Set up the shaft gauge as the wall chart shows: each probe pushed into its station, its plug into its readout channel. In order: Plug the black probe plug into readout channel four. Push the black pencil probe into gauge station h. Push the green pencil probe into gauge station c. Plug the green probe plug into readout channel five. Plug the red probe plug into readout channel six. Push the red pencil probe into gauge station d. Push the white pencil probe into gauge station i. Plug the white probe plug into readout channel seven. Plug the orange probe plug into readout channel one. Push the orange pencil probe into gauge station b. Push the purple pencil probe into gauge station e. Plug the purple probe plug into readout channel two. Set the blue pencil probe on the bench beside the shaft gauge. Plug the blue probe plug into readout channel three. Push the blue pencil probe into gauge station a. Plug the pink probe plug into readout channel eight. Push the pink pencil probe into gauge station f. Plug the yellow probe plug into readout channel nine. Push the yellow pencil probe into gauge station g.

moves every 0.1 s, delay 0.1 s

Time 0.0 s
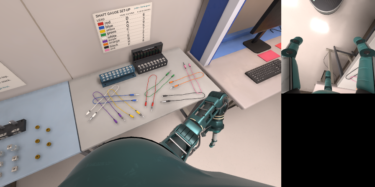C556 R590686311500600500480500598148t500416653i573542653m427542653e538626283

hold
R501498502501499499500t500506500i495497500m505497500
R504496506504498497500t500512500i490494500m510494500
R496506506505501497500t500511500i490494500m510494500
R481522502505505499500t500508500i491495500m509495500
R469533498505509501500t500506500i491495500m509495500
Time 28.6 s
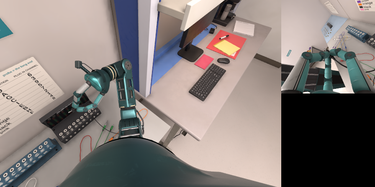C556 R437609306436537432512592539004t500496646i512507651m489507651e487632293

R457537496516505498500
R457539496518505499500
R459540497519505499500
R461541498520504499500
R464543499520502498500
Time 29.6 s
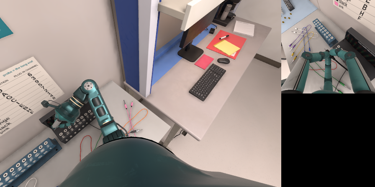C556 R400654305435573477517543589004t500496646i512507651m489507651e474637280

R490532504520494499500
R492530506519492499500
R494527506518491500500
R496524507518490501500
R498522508518490501500
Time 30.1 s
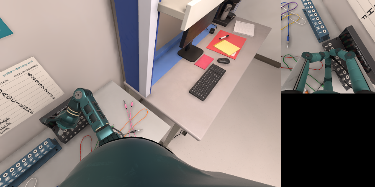C557 R396670309437578494502510600004t500496646i512507651m489507651e471637278

R498518508518489500500
R499516508517488500500
R499513508516488501500
R499511508516488501500
R499509508516487500500
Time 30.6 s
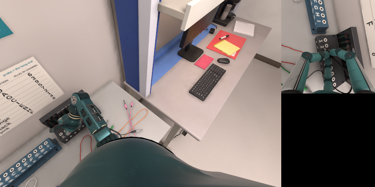C556 R395679314436577504480478595004t500496646i512507651m489507651e470637277

R499508509516487499500
R499506509516487499500
R499505508516487499500
R499503508516487499500
R499502508515486499500
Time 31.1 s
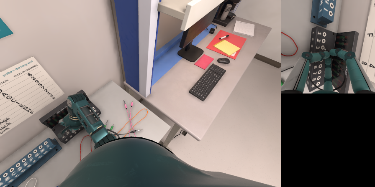C556 R395682319435575511457452576004t500496646i512507651m489507651e468636276

R499502508514486498500
R499502508515486497500
R500502507515486497500
R500503507514486497500
R500505506512487497500
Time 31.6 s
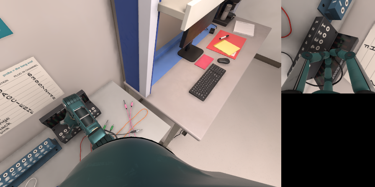C556 R394683323435575513438437547004t500496646i512507651m489507651e466636276

R501506505510489496500
R501510504508492497500
R501514503506494498500
R501514501
R500510500
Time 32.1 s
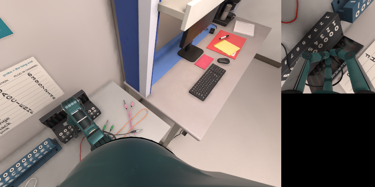C556 R395689325436576514429435529004t500496646i512507651m489507651e465636275

R500505500
hold
hold
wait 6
R500504502501500500500
R499508504502500500500
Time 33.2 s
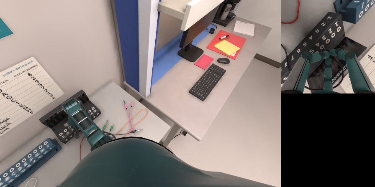C556 R395691325436576514429435529004t500496646i512507651m489507651e465636275

R499508503
R500506501
R500504500
R500504500
R500504500
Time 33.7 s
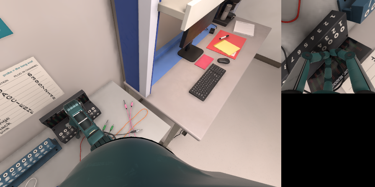C557 R394694326436576515429435528004t500496646i512507651m489507651e465636275

R500504500
R500504500
R500504500
R500504500m515491491
R501505499
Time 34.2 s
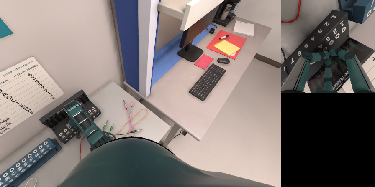C556 R394696326436575515430434527004t500496646i512507651m489507651e465636276

R501505499
R500505500
hold
hold
R500502499
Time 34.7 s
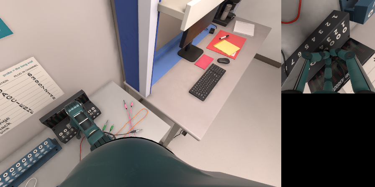C556 R394696326436575516430434527004t500496646i512507651m489507651e465636276

R500501500t500496502i490494494m510494494
R500500500499500495500t500489505i499499499m501500499
R499499500498500490500t500485506i505503501m494503501
R497499500498499487500t500488504i506503501m493504501
R496498501498499487500i506503502m494504502
